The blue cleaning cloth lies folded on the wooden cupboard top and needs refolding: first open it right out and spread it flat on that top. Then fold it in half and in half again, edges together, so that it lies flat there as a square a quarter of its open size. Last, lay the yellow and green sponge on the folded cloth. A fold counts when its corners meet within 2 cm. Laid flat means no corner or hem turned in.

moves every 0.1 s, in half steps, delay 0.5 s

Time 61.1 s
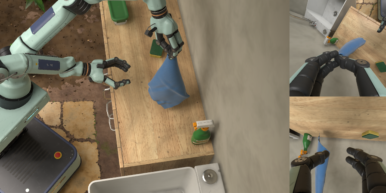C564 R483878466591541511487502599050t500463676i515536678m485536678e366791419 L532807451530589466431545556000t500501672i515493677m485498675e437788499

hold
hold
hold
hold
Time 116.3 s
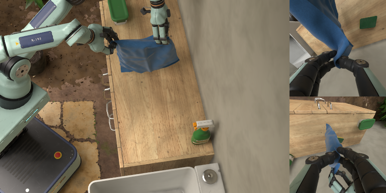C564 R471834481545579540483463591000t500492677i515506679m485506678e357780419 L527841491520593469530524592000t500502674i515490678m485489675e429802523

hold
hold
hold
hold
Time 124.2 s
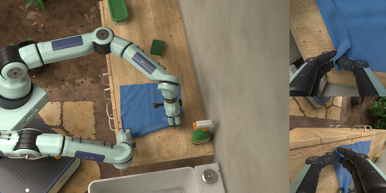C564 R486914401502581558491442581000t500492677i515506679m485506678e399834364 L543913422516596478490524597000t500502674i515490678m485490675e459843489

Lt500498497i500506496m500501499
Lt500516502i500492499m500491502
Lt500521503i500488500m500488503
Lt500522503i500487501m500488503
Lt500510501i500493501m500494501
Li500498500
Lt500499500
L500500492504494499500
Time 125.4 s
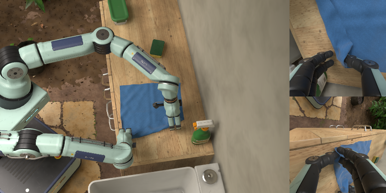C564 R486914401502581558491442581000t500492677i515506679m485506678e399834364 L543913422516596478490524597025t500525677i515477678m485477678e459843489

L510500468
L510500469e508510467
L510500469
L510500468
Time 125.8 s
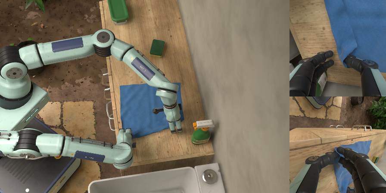C564 R486914401502581558491442581000t500492677i515506679m485506678e399834364 L544914417521597487481517597024t500524677i515478678m485477678e461842483

L512498468
L510500468
L510500469
L510500469
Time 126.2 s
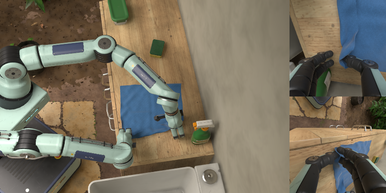C564 R486914401502581558491442581000t500492677i515506679m485506678e399834364 L546914410522597488479516596024t500524677i515478678m485477678e463843475

L510498469
L503484478t500503500i500497500m500497500
L495462490
L483444507497500501500e498472527
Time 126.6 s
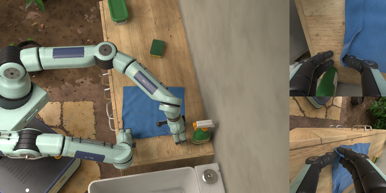C564 R486914401502581558491442581000t500492677i515506679m485506678e399834364 L549914404522597488479516597024t500524677i515478678m485477678e464843467

L472440523495502503500e497472549
L466444533494502505500e490472566
L463446537494500505500
L468452534494500505500
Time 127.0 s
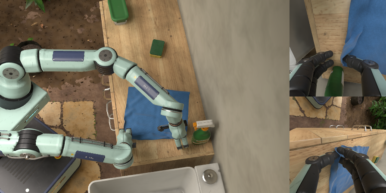C564 R486914401502581558491442581000t500492677i515506679m485506678e399834364 L549911399522597488480516597028t500526677i515476678m485475678e464841462

L475460528
L482474517497502503500
hold
hold
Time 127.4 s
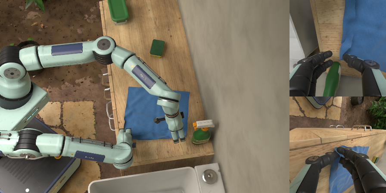C564 R486914401502581558491442581000t500492677i515506679m485506678e399834364 L543899405520597485480519596030t500527677i515475678m485474678e463834475

hold
hold
hold
hold
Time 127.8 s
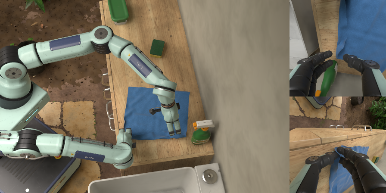C564 R486914401502581558491442581000t500492677i515506679m485506678e399834364 L539893409518597482480521596030t500527677i515475678m485474678e461831481

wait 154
L483504526503502503500t500502500i500498500m500498500
L464508554506506506500t500506500i500494500m500494500e488494544
L451512575510510509500t500509500i500491500m500491500e478492562
L445514581510512509500t500510500i500489500m500490500e475488567
L441514586510512509500t500509500i500490500m500490500e472484569
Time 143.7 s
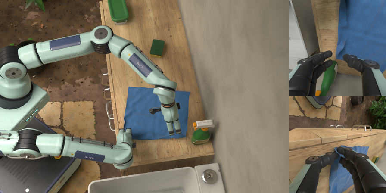C564 R486914401502581558491442581000t500492677i515506679m485506678e399834364 L539893409518597482480521596030t500527677i515475678m485474678e461831481

L439514588511512512500e466480567
L439514588511512512500e466482563
L441516588511512512500e465482558
L442526584511512512500e467488552
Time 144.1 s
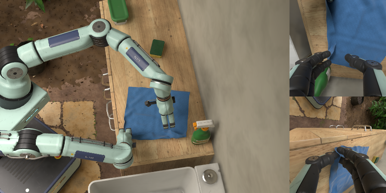C564 R486914401502581558491442581000t500492677i515506679m485506678e399835364 L530895423512598487485514598047t500536677i515466678m485466678e457829493

L449538576512512510500e472496543
L465558552508508507500e485516529
L481568528e495532517
L491562510e502536507
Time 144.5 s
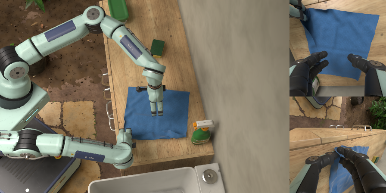C564 R486914401502581558491442581000t500492677i515506679m485506678e399835364 L517899442505600494493506600059t500541677i515460678m485460678e449825507

L497544503
L500522500
L498506499500498500500
R499500497 L485502502500494500500t500501500
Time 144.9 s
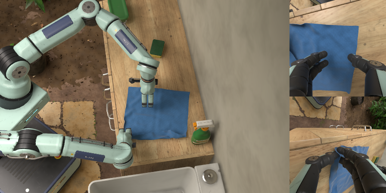C564 R486914401502581558491442581000t500492677i515506679m485506678e399834364 L509910454500600499499501600059t500541677i515460678m485459678e445828515

R497500495 L472502504499490502500
R495500494 L463502503499488502500
R496500492 L461502503500486500500
R496500492 L459502504500486500500e482504524
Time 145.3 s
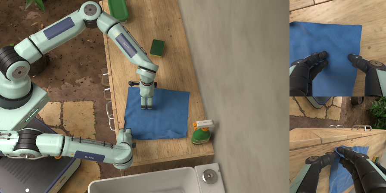C564 R486914401502581558491442581000t500492677i515506679m485506678e399834364 L509916454500600500498500600059t500541677i515460678m485459678e445831515

R496500492 L459502504500486500500e482508524
R495500494 L459502504499486502500
R495500494 L461500504499486502500t500500499
R496498492 L461500503499486502500
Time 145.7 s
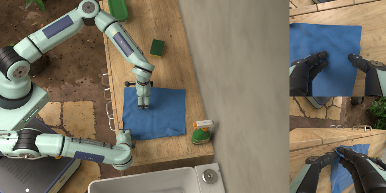C564 R486914400502581558491442581000t500492677i515506679m485506678e398833364 L502916455500600500490500599060t500542677i515460678m485459678e443830519

R495498494 L466500502500488500500
L480500502i500499499
L493496502t500499501i500502500m500502500
L500470500t500495501i500506500m500506500e498486499
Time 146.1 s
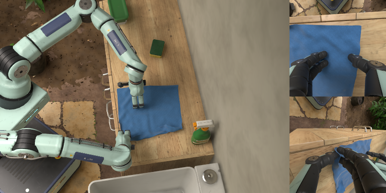C564 R485914398502581558491442581000t500492677i515506679m485506678e398831363 L494916456500600500480500598060t500542677i515460678m485459678e439831524

L503440497t500492501i500509501m500509500e497468497
L519422491t500490500i500510500m500506500e505456485
L542424486t500495500i500505500m500505500e515456471
L570450476m500502500e537474449
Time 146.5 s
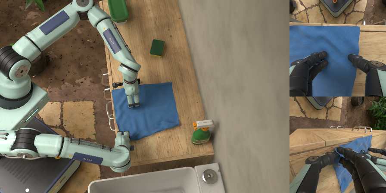C564 R484914398502581558491442581000t500492677i515506679m485506678e398830363 L490915456500600500475500597060t500542676i515460678m485460678e436830526

L589480469t500489497i500509498m500510498e550494436
L599496466t500498500i500502500m500502500e556512428
L601500467t500497499i500503499m500503499
L598502468t500503501i500497501m500498501
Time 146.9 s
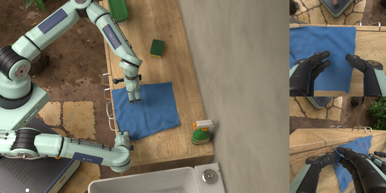C564 R484914398502581558491442581000t500492677i515506679m485506678e398830363 L494901454500600499475501597041t500532677i515469678m485468678e437822523

L596502467
L591502470t500502501e542522415
L584504472
L572504477
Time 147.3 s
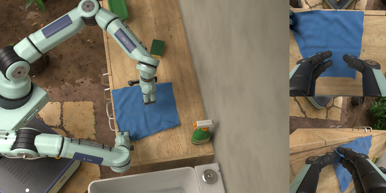C564 R484914398503581558491442581000t500492677i515506679m485506678e398829363 L514899448499600499475500597032t500528676i515474678m485473678e449823508

L561502479
L540502487
L518502495
hold
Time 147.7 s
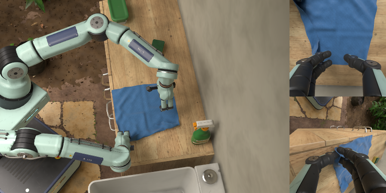C564 R484914398503581558491442581000t500492677i515506679m485506678e398830363 L533899441499600499475500597035t500530677i515472678m485471678e458827489

hold
L500500500
hold
hold
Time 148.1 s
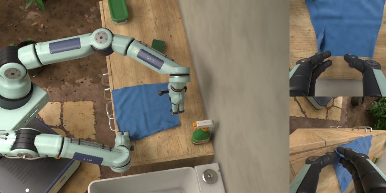C564 R484914398502581558491442581000t500492677i515506679m485506678e398830363 L542899438499600499475500597036t500530677i515471678m485471678e462829476

hold
hold
hold
hold
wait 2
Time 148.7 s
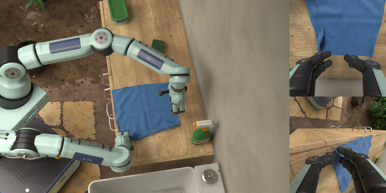C564 R484914398502581558491442581000t500492677i515506679m485506678e398830363 L542899439500600500475500597036t500530677i515471678m485471678e461829477

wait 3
L493524496496504499500
L485550493494508498500
L485566495494508498500e494544538
L489564496494506498500
L494552498496504499500
L498536499
L498520499
Lt500502500i500499500m500499500
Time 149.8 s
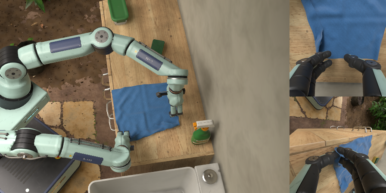C564 R484914398502581558491442581000t500492677i515506679m485506678e398830363 L540908438501600497479503598036t500530677i515471678m485471678e461834482

L501508496t500504500i500497500m500497500
L500508494t500503501i500499500m500499500
L500508494500500500500t500507501i500496500m500496500
L500508494t500505501i500498500m500498500
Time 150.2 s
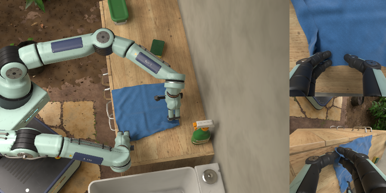C564 R484914398503581558491442581000t500492677i515506679m485506678e398830363 L539915437501600496480505598035t500529676i515471678m485471678e461838484

L500508492t500508501i500495500m500495500
L500508494499500502500t500505501i500498500m500499500
L500508494t500508501i500496500m500496500
L500508494t500506501i500498500m500498500
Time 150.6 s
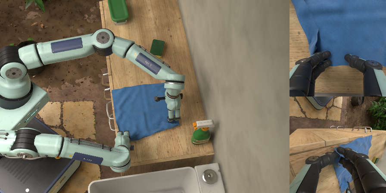C564 R484914398503581558491442581000t500492677i515506679m485506678e398830363 L539915437501600496480504598040t500532676i515469678m485469678e461838483

L500508494t500508501i500495500m500495500
L500508494t500505501i500498500m500498500
L500508494500500500500t500508500i500495500m500495500
L500508494t500506500i500498500m500498500
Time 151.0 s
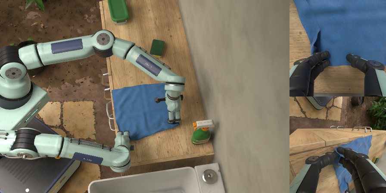C564 R484914398503581558491442581000t500492677i515506679m485506678e398830363 L539915435501600497481503598050t500538676i515465678m485466678e462838480

L500506494t500508500i500495500m500495500
L502506494i500497500m500497500
R501500498 L502506494t500508500i500494499m500494499
L501506496t500505501i500497500m500497500
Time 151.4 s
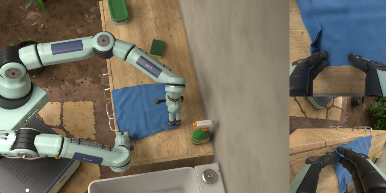C564 R484914398503581558491442581000t500492677i515506679m485506678e398830363 L540915434501600498481502598059t500543677i515461678m485462678e462838479

L501506496t500507500i500495500m500494500
R501500498 L501506496m500496500
R501500496 L502506494t500508500i500494500m500494500
R501500496 Lt500511500i500492500m500492500
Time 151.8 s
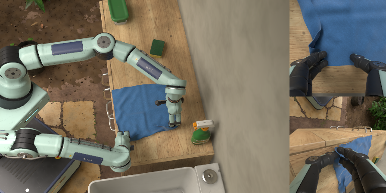C564 R484914398502581558491442581000t500492677i515506679m485506678e398830363 L540916432501600498481502598070t500549676i515457678m485457678e462838477

R501500498 L501504498t500511500i500492500m500492500
L500504500
hold
Lt500501501m500499500
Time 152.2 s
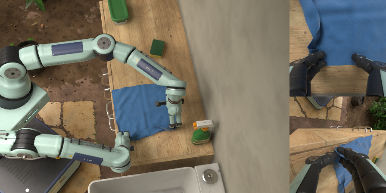C564 R484914397503581558491442581000t500492677i515506679m485506678e398830362 L540916431501600498481502598080t500555676i515452678m485452678e463838476

Lt500499501i500501500m500501500
Lt500496501i500502500m500502500
R501502498 L499506497t500496500i500501500m500501500
R501502496 L499508496499500502500t500497500i500498500m500498500
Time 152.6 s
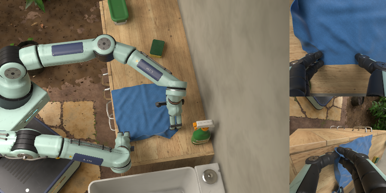C564 R484914397502581558491442581000t500492677i515506679m485506678e398830362 L540916430501600498481502598097t500564676i515444678m485445678e463838476

R501500496 L500508494t500501500i500494500m500493500
R501500496 L500508492t500497500i500496500m500496500
R501500496 L500508494t500501500i500495500m500492500
R501500496 L500508492t500498500i500498500m500495500
R502500494 L501508490t500502501i500495500m500491500
R502500494 L501508490t500499501i500497500m500494500
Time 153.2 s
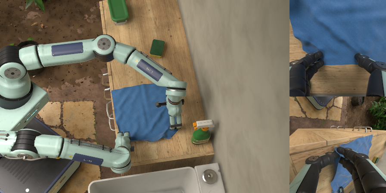C564 R485914396502581558491442581000t500492677i515506679m485506678e398831362 L540916430500600498481502598095t500562676i515444678m485445678e463838474

R504500495 L500508492t500502501i500494500m500491500
R503500497 L500508492t500499500i500497499
R501500496 L500508492t500503500i500496499m500489499
R502500494 L500508492t500501500i500499500m500493499
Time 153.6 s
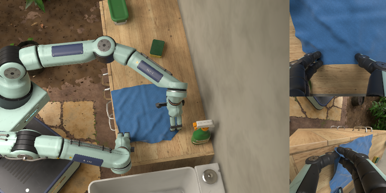C564 R485914396502581558491442581000t500492677i515506679m485506678e398831361 L540916429500600498481502598099t500563676i515441678m485441678e463838473

R502500494 L500508492t500504500i500497500m500491499
R501502496 L500508492t500501500i500499500m500495499
R501500496 L500506492t500503500i500496500m500492499
R501500496 L500506492t500501500i500497500m500495499
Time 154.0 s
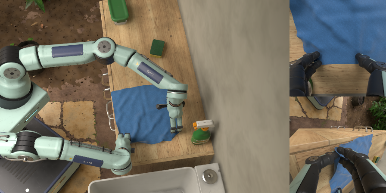C564 R485914395502581558491442581000t500492677i515506679m485506678e398832361 L541916428500600499481501598108t500566677i515436678m485435678e463839471

L501506490t500504500i500493500m500492499
L501506490498500499500t500502500i500496500m500494500
L500506492t500505500i500493500m500490499
L500506492t500504500i500498500m500492499
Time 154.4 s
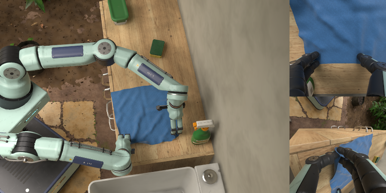C564 R485914394503581558491442581000t500492677i515506679m485506678e398833360 L541916426500600499481501598115t500570676i515434678m485430678e464839470

L502506492t500508500i500496500m500488499
L502506494t500505500i500500499m500493499
L501506496t500507500i500496500m500493499
L501506496t500509499i500492500m500494500
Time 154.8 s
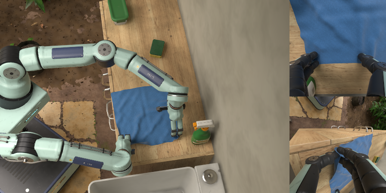C564 R485914393503581558491442581000t500492677i515506679m485506678e398833360 L541916425500600499481501598121t500572676i515429678m485429678e464839468

R501500498 Lt500510499i500489500m500496501
R501500498 Lt500509499i500486499m500497501
Lt500506500i500485498m500497501
Lt500501502i500492499
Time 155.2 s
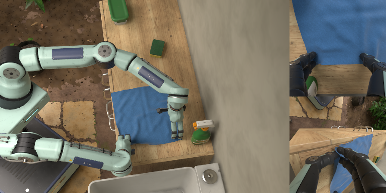C564 R485914393503581558491442581000t500492677i515506679m485506678e398833360 L542916423500600499481501598134t500579676i515426678m485419677e464839466

Lt500496503i500501501
Lt500495503i500504501m500501500
Lt500495502i500504501
Lt500495502
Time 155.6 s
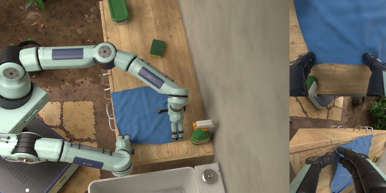C564 R485914393502581558491442581000t500492677i515506679m485506678e398833360 L542916422500600499481501598152t500590675i515412678m485412678e464839466

R500500500
hold
hold
hold
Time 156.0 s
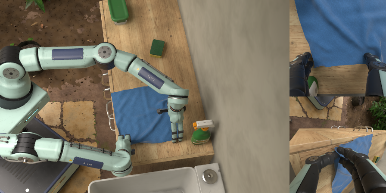C564 R485914393502581558491442581000t500492677i515506679m485506678e398833360 L542916423500600499481501598152t500591677i515410678m485411678e464839466

Lt500496501
hold
hold
Lt500496502
hold
Lt500496502
hold
hold
Lt500496501
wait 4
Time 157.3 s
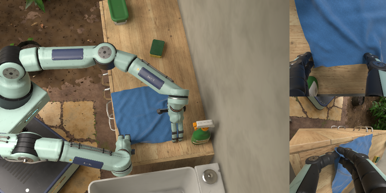C564 R485914393502581558491442581000t500492677i515506679m485506678e398833360 L542916423500600500480500598152t500591676i515411678m485411678e464839465

hold
hold
Lt500496502
hold
hold
Lt500495502
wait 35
R504500499 L504506499
R509500499 L511506499496500501500
R511502497 L515508498
R511502497 L517508499
R511502497 L517506499
R509502497i500476487e499562497 L516506501
R505496497t500520488i500485491m500485491e499538496
